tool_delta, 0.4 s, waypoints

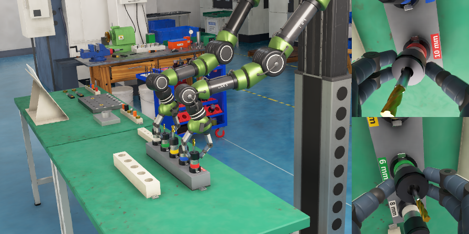R -87 654 1894, -20 98 -9, -88 -22 -42, 32, tips 0 -25 145, 12 23 146, -12 23 147. L 31 654 1651, -21 98 -3, 97 21 13, 32, tips 0 25 145, 12 -24 146, -12 -25 146. Base. Camera 781, -2 29 96, 100 6 0

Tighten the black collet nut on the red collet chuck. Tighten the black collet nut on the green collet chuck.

R502500500501473626485t500511497i500491498m500490498 L498499500499528626485t500487496i500508497m500508498 B500500500
